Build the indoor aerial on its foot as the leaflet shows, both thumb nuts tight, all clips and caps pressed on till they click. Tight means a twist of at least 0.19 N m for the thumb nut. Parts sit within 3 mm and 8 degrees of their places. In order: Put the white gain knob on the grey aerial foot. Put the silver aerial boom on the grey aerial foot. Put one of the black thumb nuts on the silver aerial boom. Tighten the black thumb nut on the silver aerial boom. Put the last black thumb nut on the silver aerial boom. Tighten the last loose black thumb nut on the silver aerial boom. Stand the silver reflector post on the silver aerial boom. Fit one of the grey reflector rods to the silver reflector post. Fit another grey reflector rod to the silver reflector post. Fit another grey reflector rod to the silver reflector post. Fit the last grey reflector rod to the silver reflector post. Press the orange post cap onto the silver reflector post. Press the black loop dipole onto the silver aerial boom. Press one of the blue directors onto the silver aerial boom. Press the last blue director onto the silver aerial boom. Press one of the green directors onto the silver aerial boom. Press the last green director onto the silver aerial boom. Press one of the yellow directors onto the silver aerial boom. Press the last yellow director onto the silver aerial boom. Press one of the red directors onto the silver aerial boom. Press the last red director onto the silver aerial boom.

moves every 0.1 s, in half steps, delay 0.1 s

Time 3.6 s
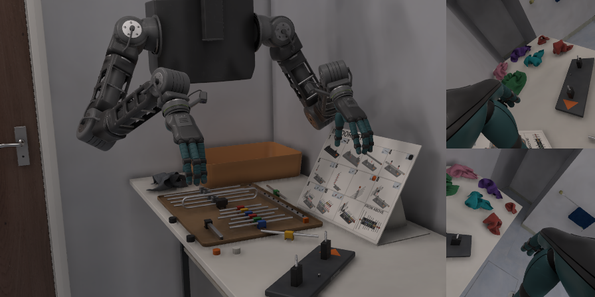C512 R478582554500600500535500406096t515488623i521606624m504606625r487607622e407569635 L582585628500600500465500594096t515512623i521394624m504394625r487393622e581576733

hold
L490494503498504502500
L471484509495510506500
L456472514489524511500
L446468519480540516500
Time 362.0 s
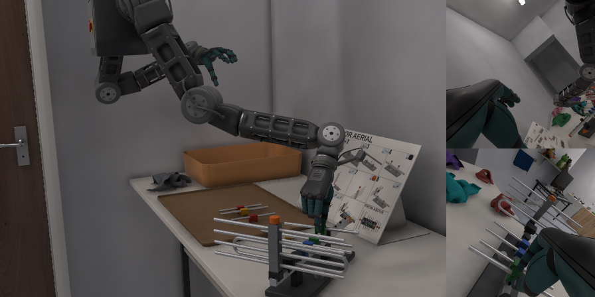C512 R554623575500600499446499416004t514533624i516558625m507545562r490543556e482552621 L495538744542571443458571557096t515512623i521394624m504394625r487393622e384551783

hold
Rt502520493i503481492
R500500500
hold
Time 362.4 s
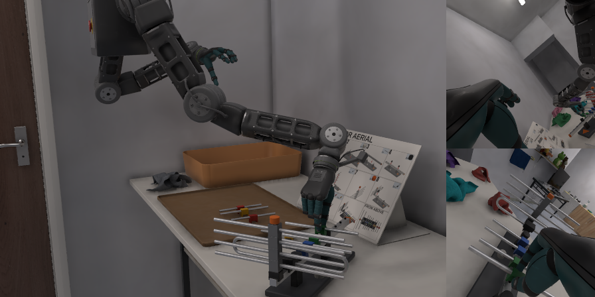C512 R554624576499600499444499417004t514533624i516558625m507545562r490543556e483551621 L495538744542571443458571557096t515512623i521394624m504394625r487393622e384551783

R502502500500502500500
R500510498500504502500
R498518498500504502500
R498516498500502502500e515492509
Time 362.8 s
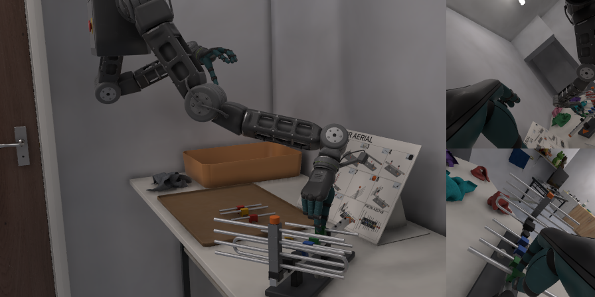C512 R554626576498600499442498418004t514533624i516558625m507545562r490543556e485550621 L495537744542571443458571557096t515512623i521394624m504394625r487393622e384551783

R498512500e513494511
R502512502e509496507
R500512500e506496501
R500512500
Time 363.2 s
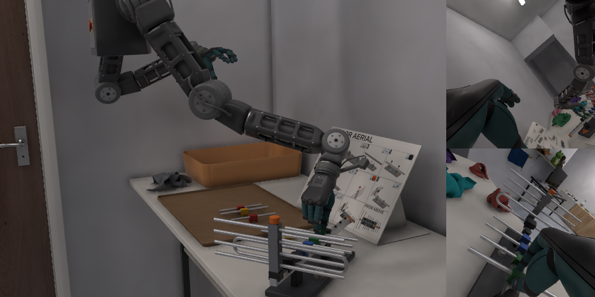C512 R554628576498600499442498418004t513533624i516558625m507545562r490543556e488549623 L495538744542571443458571557096t515512623i521394624m504394625r487393622e384551783

R498512500
R498512500
hold
hold
R498506502t504515495i503485494
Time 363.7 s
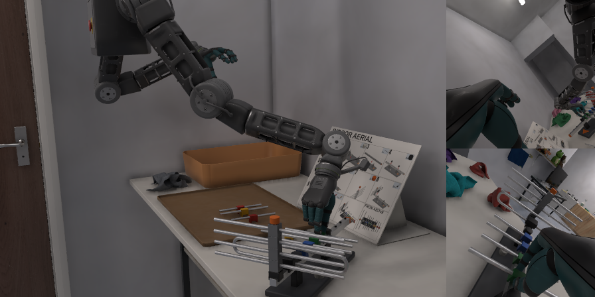C512 R554628576498600499442498419003t512534624i516558625m507545562r490543556e488548623 L495538744542571443458571557096t515512623i521394624m504394625r487393622e384551783

R498496502t501505499i501495499
R498476504t500499500i500501500
R499454512t498497500i499503500
R492444547500494500500
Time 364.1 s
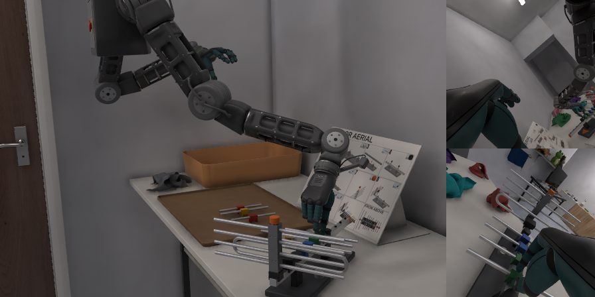C512 R554623577498600499442498418005t513532624i516559625m507545562r490543556e485550624 L495537744542571443458571557096t515512623i521394624m504394625r487393622e384551783

R478452586500488498500t501498500m500500502r500498504
R467474619502484498500i500502500m500499507r500499505e426536561
R463496633502484500500t502500500m500499505r500499506e432528562
R465516635502484500500m499499507r500499506e438520544
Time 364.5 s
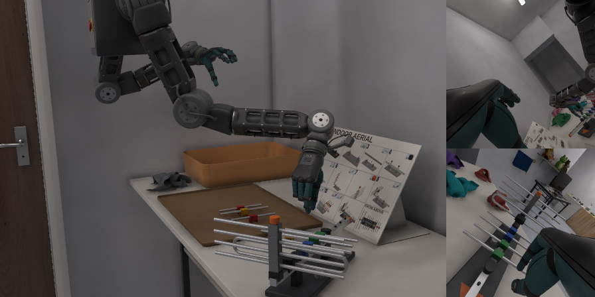C512 R548617598499600499451499413008t514531624i515563625m507544568r490541561e471557636 L495538744542571443458571557096t515512623i521394624m504394625r487393622e384551783

R465534635502486498500t501500500m499500505r500499505e444516519
R466556623502486498500m500500505e460510500
R470574610502486500500e478506498
R479578578502490500500e496502504
